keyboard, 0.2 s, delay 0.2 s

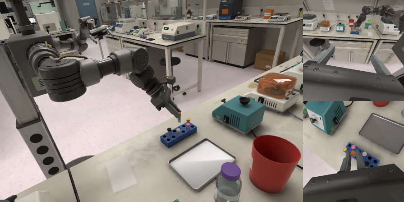R 64 404 610, 59 80 -10, -21 3 -98, 16. L -331 184 1234, 52 33 -79, -85 17 -49, 110. Camera 512, -5 48 87, 99 10 0

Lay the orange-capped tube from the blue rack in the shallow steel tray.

R> d11 r1 s20 i15 e17 j1 x5
